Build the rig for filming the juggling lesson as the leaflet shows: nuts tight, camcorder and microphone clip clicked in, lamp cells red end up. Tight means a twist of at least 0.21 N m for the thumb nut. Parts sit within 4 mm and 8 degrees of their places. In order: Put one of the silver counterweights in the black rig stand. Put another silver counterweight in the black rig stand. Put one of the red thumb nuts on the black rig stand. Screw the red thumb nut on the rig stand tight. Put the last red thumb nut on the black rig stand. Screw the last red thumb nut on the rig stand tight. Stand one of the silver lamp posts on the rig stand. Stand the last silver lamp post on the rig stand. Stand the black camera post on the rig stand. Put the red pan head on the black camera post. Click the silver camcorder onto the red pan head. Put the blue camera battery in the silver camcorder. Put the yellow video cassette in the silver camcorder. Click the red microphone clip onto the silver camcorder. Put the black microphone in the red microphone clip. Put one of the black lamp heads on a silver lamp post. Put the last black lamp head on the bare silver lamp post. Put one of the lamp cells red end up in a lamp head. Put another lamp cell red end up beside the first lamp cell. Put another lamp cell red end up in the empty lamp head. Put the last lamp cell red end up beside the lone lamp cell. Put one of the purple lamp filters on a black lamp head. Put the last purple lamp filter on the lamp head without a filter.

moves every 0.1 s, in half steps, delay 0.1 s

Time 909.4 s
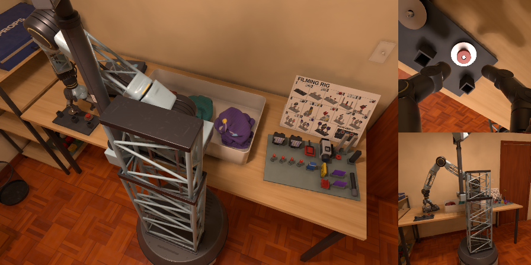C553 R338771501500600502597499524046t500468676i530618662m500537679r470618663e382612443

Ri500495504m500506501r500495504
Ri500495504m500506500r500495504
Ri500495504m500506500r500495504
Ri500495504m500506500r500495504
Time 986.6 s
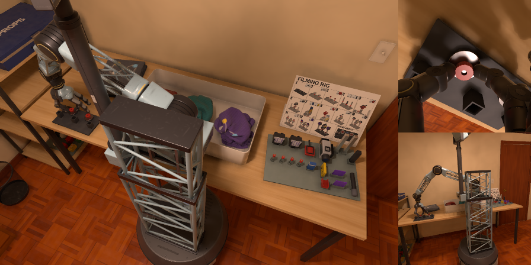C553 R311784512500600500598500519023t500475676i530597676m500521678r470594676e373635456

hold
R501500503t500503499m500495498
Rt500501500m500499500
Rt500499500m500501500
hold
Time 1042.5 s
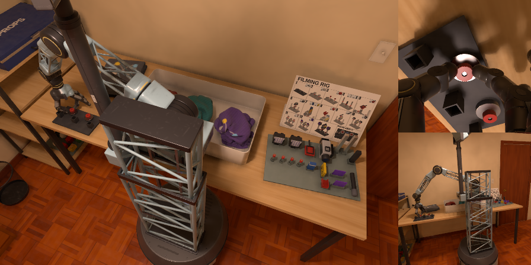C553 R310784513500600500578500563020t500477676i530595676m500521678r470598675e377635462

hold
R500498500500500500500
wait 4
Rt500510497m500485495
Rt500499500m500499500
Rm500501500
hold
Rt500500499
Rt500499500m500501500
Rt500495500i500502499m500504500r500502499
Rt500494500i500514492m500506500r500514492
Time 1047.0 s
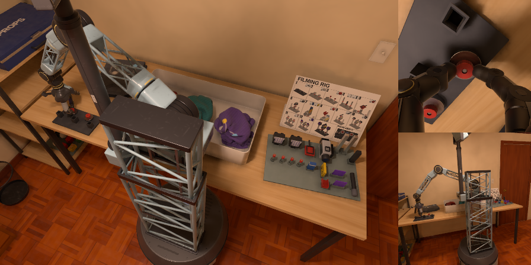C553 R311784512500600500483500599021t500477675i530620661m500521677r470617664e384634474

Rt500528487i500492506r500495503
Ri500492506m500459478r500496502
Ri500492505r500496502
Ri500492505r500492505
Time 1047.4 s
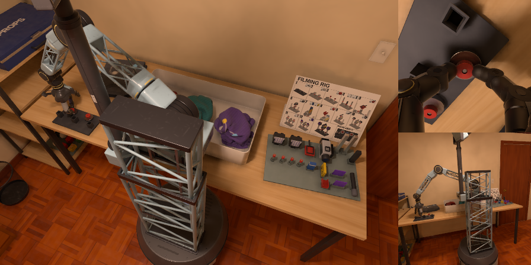C553 R311784512500600500483500599020t500477675i530611668m500521677r470609669e384634474

Ri500492505r500492505
Ri500492505r500492504
hold
Ri500497501r500497501
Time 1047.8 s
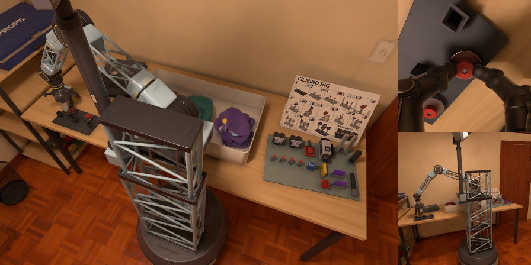C553 R311784512500600500483499599020t500477675i530601674m500521677r470600674e384634474

Rr500496502
Ri500499500r500496502
Ri500497501
Ri500496502
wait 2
R501498498498502499500
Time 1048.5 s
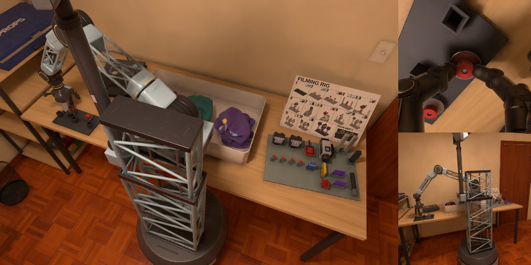C553 R311784512500600500483499599020t500477675i530596676m500521677r470595676e384634474

R501498498498506499500
R501498498500512500500
R501498498500514500500
R500498500500514500500
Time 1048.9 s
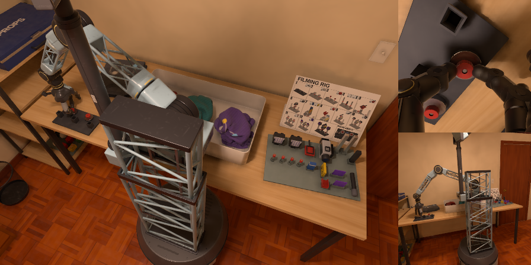C553 R311784512500600500488500599020t500477675i530595676m500521677r470595676e384634473

R502498501500514500500
R500498500500514500500
R500498500500516500500
R501498498500514500500
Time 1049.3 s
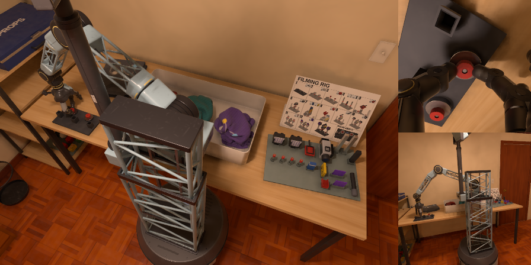C553 R311784512500600500497500600020t500477675i530595676m500521677r470595676e383634472

R503498499500512500500
hold
hold
hold
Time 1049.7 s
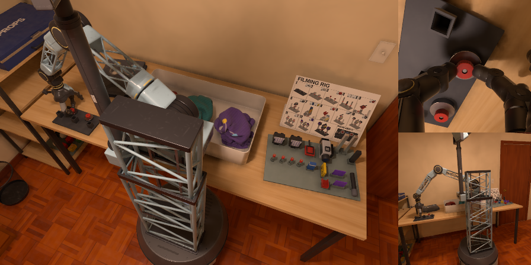C553 R311784512500600500504500600020t500477675i530595676m500521677r470595676e382634471

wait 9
Rt500523490m500464482
Rt500510496m500484494
Rt500499500m500499500
Rm500501500
hold
Rt500499500
Rt500498500m500501500
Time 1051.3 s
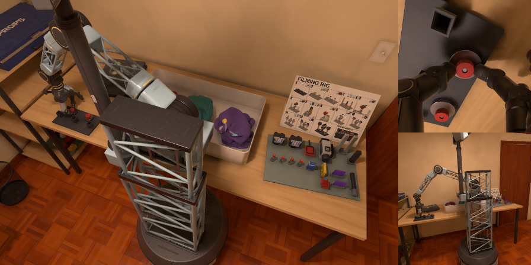C553 R311784512500600500505500600025t500475675i530595676m500524678r470595676e382634471

Rt500494500i500507497m500505500r500507497
Rt500494500i500517491m500506500r500517491
Rt500496500i500521487m500504500r500518489
Ri500518488m500501500r500515490
R500496500r500513490
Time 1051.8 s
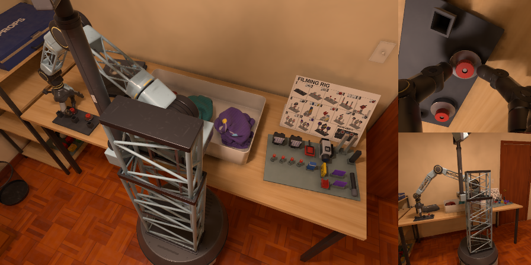C553 R311784512500600500505500600036t500470675i530610669m500529678r470609669e382634471

R500490500i500508493r500510492
R500480500i500505495r500507494
R501474498
R501464498i500502498
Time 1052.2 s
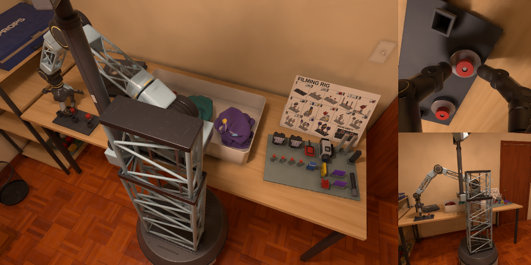C553 R311782512500600500505500600036t500469675i530622659m500529678r470622659e383632471

R498458499r500501499
R498468499
Ri500501500
hold
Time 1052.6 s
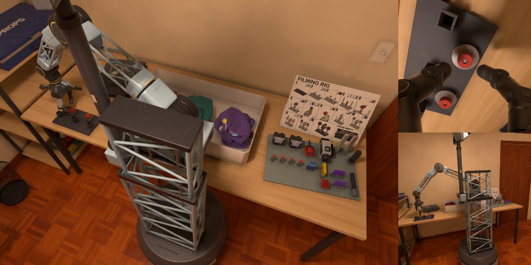C553 R311775512500600500505500600036t500469675i530624657m500529678r470624657e385628469

hold
R502482501m500499500
R502462501
R504434500t500505499i500499501m500491498r500498502
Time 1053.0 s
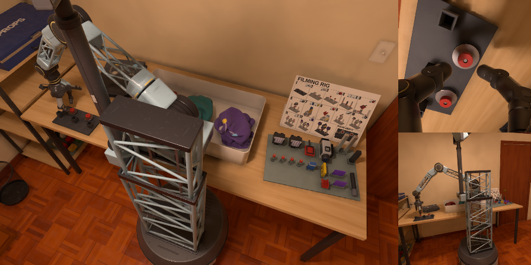C553 R311774512500600500505500600036t500469675i530625657m500528678r470624657e385627469

R509414500500502500500t500500501i500500499m500499500r500501500
R522386506500508500500t500501500i500500499m500498500
R540370513498518499500t500508498i500498502m500488496r500497502
R576374517498532499500t500501500i500503497m500501500r500499500
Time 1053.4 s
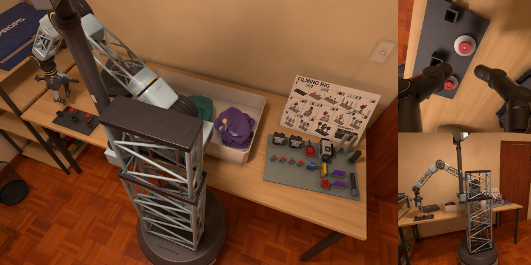C553 R312757512500600501507499600031t500471676i530622660m500525678r470625657e391616466

R610394520498542499500m500504501r500503497
R650426521498550499500t500498501i500504496r500503497
R681456525498556499500i500503497m500503501
R706486532499560497500r500503497
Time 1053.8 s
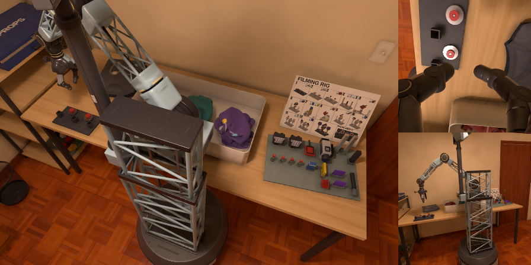C553 R333735516499600500534500594029t500473675i530621660m500524677r470620661e407596460

R715500536499562497500r500503497
R715506536498562499500i500503497r500507494
R713504531498560499500
R713500527499560497500i500503497r500505496
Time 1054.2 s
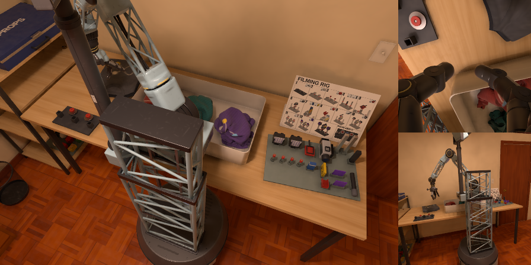C553 R375734522498600500570501571030t500472676i530620661m500525678r470619662e427583458

R713496522499560497500i500503497r500502498
R713498518499560497500i500503497r500501499
R715502514499560497500i500503497
R714504503499560497500i500503497
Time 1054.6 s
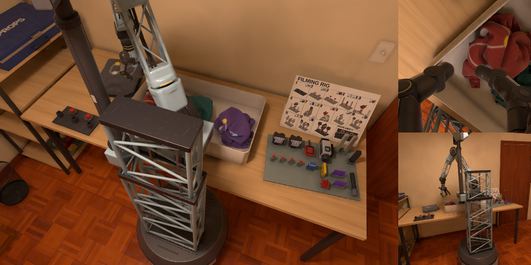C553 R419734527498600500593501536030t500472676i530617663m500525678r470624658e444575457

R716502488499560497500i500504496
R716500470499560497500
R715500459499560497500i500506495
R711498448499560497500
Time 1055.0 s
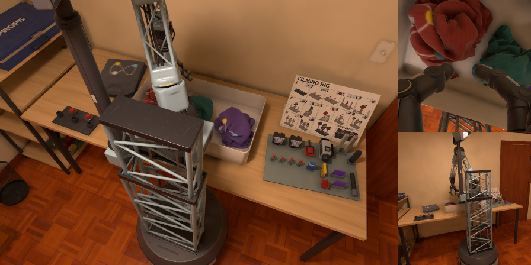C553 R463734525498600500600502494030t500472676i530615665m500525678r470624657e459571457

R710496441499560497500
R703492433499560497500i500505496
R693494426497558496500i500505496
R677498427497554496500i500505496
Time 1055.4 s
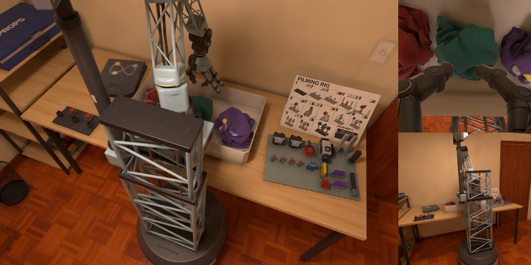C553 R505733513498600501588502453030t500472676i530619662m500525678r470624657e474569454

R662504435498550495500i500504496e540512528
R652508442498546495500
R651508439497546496500
R655504435499548497500e559524544
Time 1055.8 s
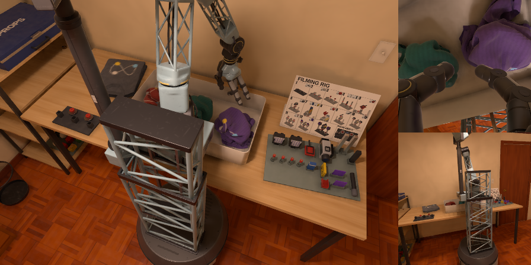C553 R538733499499600500565501424030t500472676i530623658m500525678r470624657e485571458

R657502431499550497500
R656500433499548497500
R659500432499548497500
R666500431499550497500
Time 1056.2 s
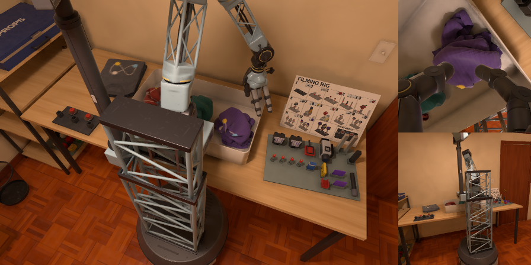C553 R570734485499600500536501407030t500472676i530624657m500525678r470624657e499576466

R669500430499552497500
R672500427499552497500
R674500424499552497500
R674504424501546498500
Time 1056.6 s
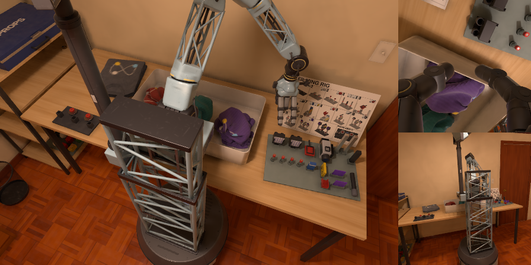C553 R604734470499600500500500400030t500472676i530624657m500525678r470624657e520587474

R668506432501532498500
R666508435501518498500
R664506441
R658506443
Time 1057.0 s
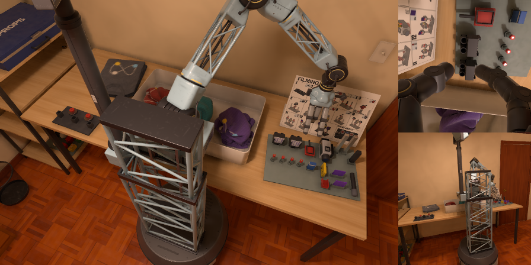C553 R639735455499600500475499403030t500472676i530624657m500525678r470624657e545603475

R645504452
R627504461e587576466
R607506467
R587512471
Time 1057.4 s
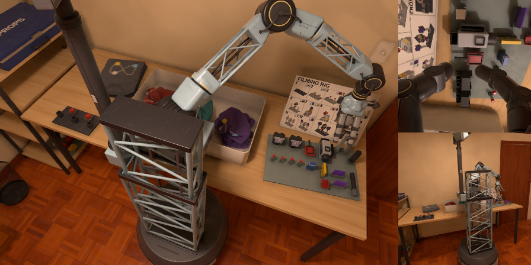C553 R669736444499600500474499403030t500472676i530624657m500525678r470624657e567619468

R561526478
R536538489
R514538498
R502528501499500497500
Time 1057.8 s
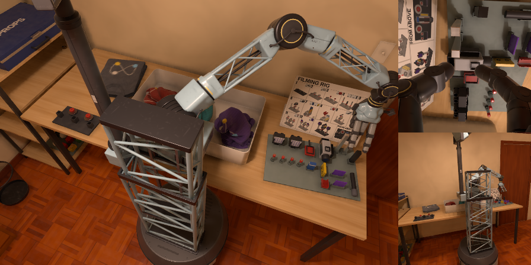C553 R683741439499600500474500403030t500472676i530624657m500525678r470624657e578631462

hold
hold
R499498502
hold
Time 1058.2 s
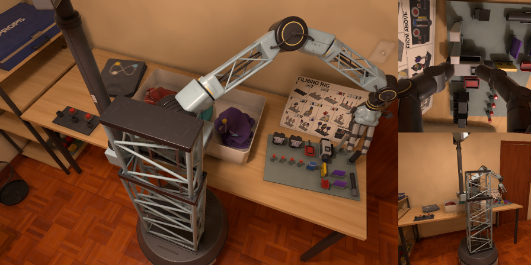C553 R683745439500600500474500403030t500472676i530624657m500525678r470624657e579632462

hold
hold
R499500502
hold
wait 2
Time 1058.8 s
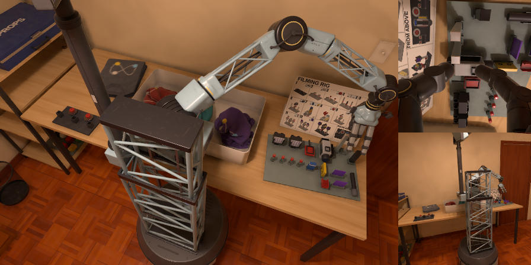C553 R683745439500600500474500403030t500472676i530624657m500525678r470624657e578632462

R499510506
R498520513
R499528517
R499530515
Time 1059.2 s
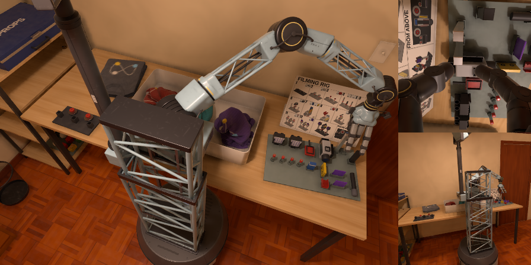C553 R683747441500600500474500403030t500472676i530624657m500525678r470624657e579633463

R499534511
R499536506
R501534503
R500530500503498499500
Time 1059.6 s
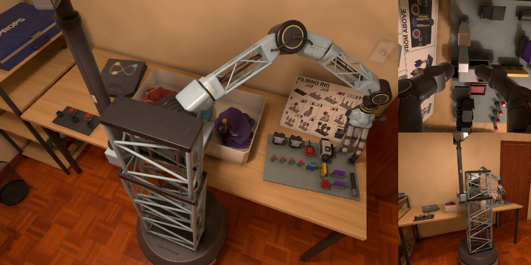C553 R683754443500600499474499403030t500472676i530624657m500525678r470624657e580637464

R499524502
R497516501
R499508502
hold
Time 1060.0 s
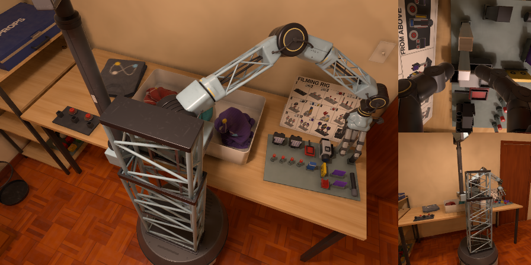C553 R683759443500600501475501403030t500472676i530624657m500525678r470624657e581639464

hold
hold
R503498499
hold
R504500497
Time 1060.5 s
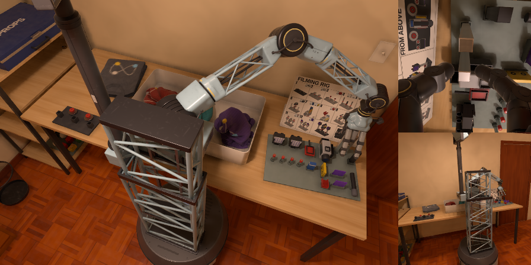C553 R683759443500600501475501403030t500472676i530624657m500525678r470624657e581639464

hold
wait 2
Rt500503500m500497500
Rt500504500m500496500
Rt500504500m500495500
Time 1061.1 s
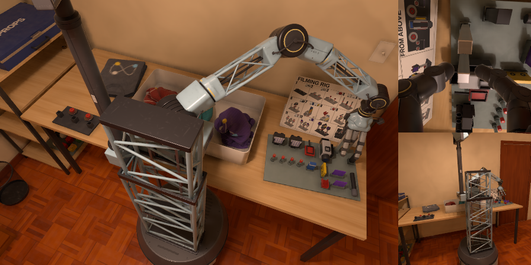C553 R684759443500600501475501403029t500473676i530624657m500525678r470624657e582640463

Rt500504500m500495500
Rt500504500m500495500
Rt500504500m500495500
Rt500504500m500495500
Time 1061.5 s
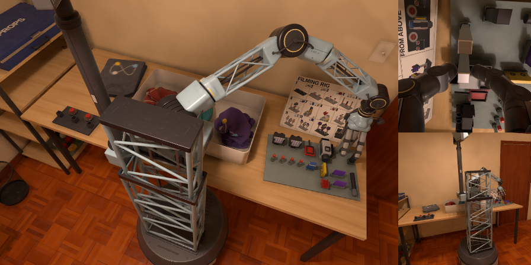C553 R684759443500600501475501403018t500478675i530624657m500519678r470624657e582640463

Rt500504500m500495500
Rt500502499i500500501m500496498
Rt500507497i500495505m500488494r500496503
Rt500512495i500493506m500480491r500493506
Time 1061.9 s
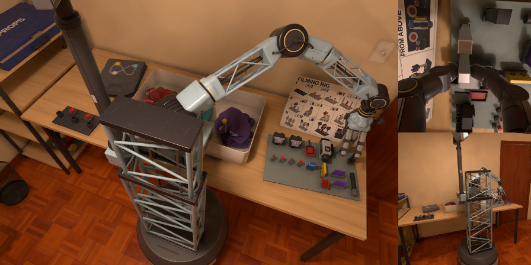C553 R684759443500600501475501403013t500480676i530625657m500516678r470624657e582640463

Rt500513495i500491508m500480491r500493506
Rt500513495i500492506m500480491r500492506
Ri500492506r500492506
Ri500492506r500492506
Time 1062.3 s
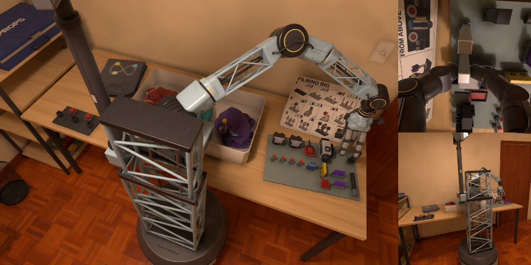C553 R684759443500600501475501403010t500481675i530614666m500515677r470615665e582640463

Ri500492505r500492505
Ri500495503r500492505
hold
Ri500496502r500494503
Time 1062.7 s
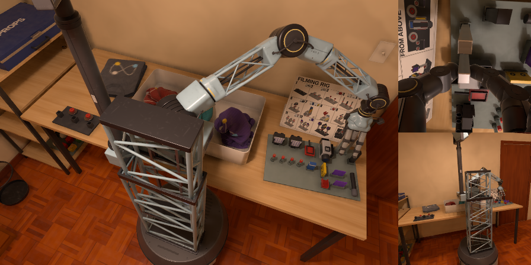C553 R684759443500600501475501403010t500481675i530606671m500515677r470605671e582640463

R499498502
R500496500i500495502r500496502
R500492500i500496502r500496502
R500488500i500495502r500496502
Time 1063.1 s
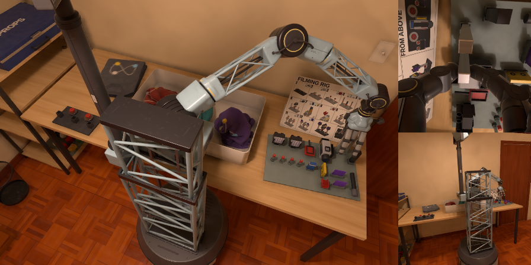C553 R684759443500600501475501403010t500481675i530601674m500515677r470600674e582640464

R500484500i500495502
R500480500
R499474497i500497501r500498501
R499466497
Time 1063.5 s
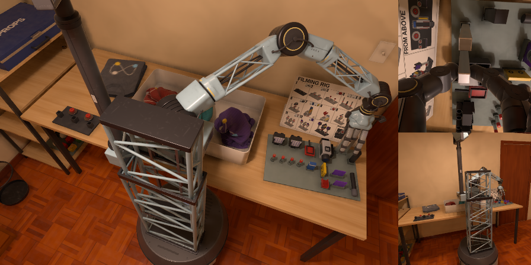C553 R684755443500600501475501403010t500481675i530596676m500515677r470597676e581638463

R499452497
R500436500
R499428502
R500426500
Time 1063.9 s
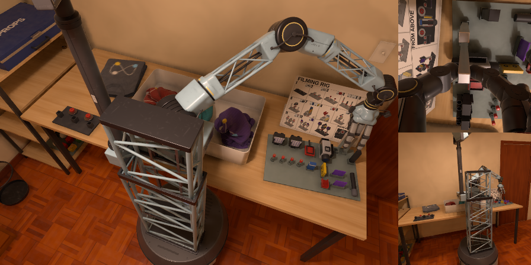C553 R684745443500600501475501403010t500481675i530594676m500515677r470595676e579633463

R501438498e486480502
R501458498
R499482502
R500494500
